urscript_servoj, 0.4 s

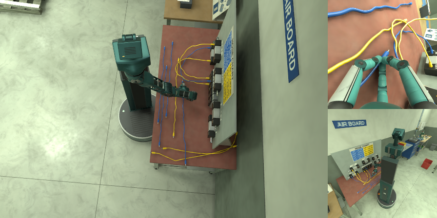R joints -79 30 33 26 -99 -48, -11 390 19, -77 18 -62, -11 91 39, 1, tips 0 -10 154, 5 3 152, -9 5 154. Torso joints 801. Base. Camera 805 -21 2122, -29 9 -95, 22 98 3
servoj([-1.3830, 0.5312, 0.5730, 0.4451, -1.7279, -0.8401])
rq_move(254)
set_thumb([0.000, -0.010, 0.154])
set_index([0.005, 0.003, 0.152])
set_middle([-0.009, 0.005, 0.154])
set_torso([0.801])
set_base([0.000, 0.000, 0.0000])

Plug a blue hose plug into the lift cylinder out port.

servoj([-1.3841, 0.4972, 0.6705, 0.4499, -1.7844, -0.8112])
rq_move(255)
set_thumb([0.000, -0.001, 0.150])
set_index([-0.002, -0.002, 0.148])
set_middle([0.002, -0.001, 0.148])
set_base([0.000, 0.000, 0.0001])
